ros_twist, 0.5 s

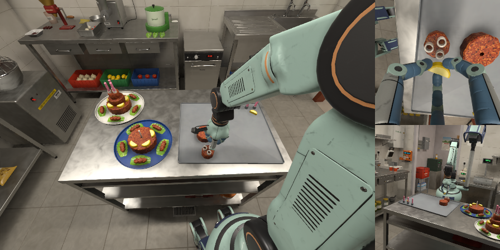R 319 -34 957, 0 -1 -100, 80 -60 1, 21, tips 0 -18 146, 16 9 147, -16 9 147. Base. Head -20 52. Camera 44 185 1497, 59 -21 -78, -34 -94 0

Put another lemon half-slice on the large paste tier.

twist: {linear: {x: 0.113, y: 0.195, z: 0.064}, angular: {x: 0.00, y: 0.00, z: 0.00}}
gripper: {position: 0.006}
thumb: {thumb_x: 0.000, thumb_y: 0.000, thumb_z: 0.000}
index: {index_x: 0.000, index_y: 0.000, index_z: 0.000}
middle: {middle_x: 0.000, middle_y: 0.000, middle_z: 0.000}
cmd_vel: {linear: {x: 0.000, y: 0.000}, angular: {z: 0.000}}
head: {pan: 0.00, tilt: 0.00}
